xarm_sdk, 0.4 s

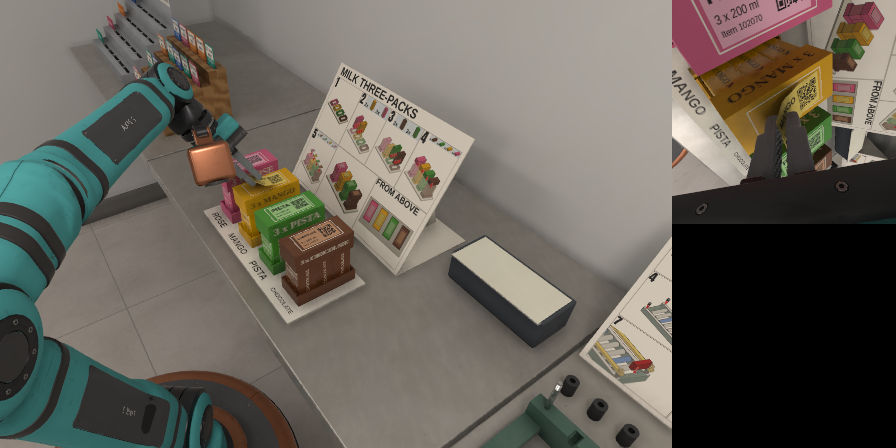R 366 193 155, 52 -33 -79, 84 3 55, 7. Base. Camera 80 -555 694, 42 64 -64, 84 -54 0
arm.set_servo_cartesian([366.2, 193.4, 155.4, 145.2, 16.7, 80.6])
arm.set_gripper_position(51)
base.move(0.0, 0.0, 0.0)

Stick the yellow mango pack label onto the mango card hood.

arm.set_servo_cartesian([352.2, 193.2, 156.6, 146.2, 16.9, 80.9])
arm.set_gripper_position(64)
base.move(0.1, -0.2, 0.0)
